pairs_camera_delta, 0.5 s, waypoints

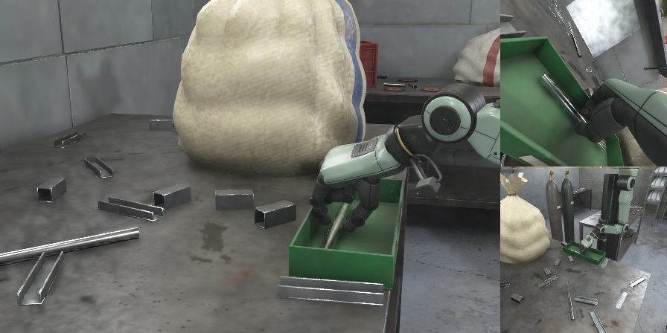R 148 87 984, -2 77 64, -94 -23 24, 6, tips 20 43 148, 20 82 150, 8 54 76, -14 52 68. Camera 373, -1 -96 -26

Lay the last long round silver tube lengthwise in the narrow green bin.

position x=-24 y=-59 z=-21 rotation rx=+0.3 ry=-0.4 rz=-0.3 grip=+15 thumb thumb_x=+0 thumb_y=-12 thumb_z=+0 index index_x=+0 index_y=+6 index_z=+0 middle middle_x=+0 middle_y=-1 middle_z=+7 ring ring_x=+0 ring_y=-1 ring_z=+6
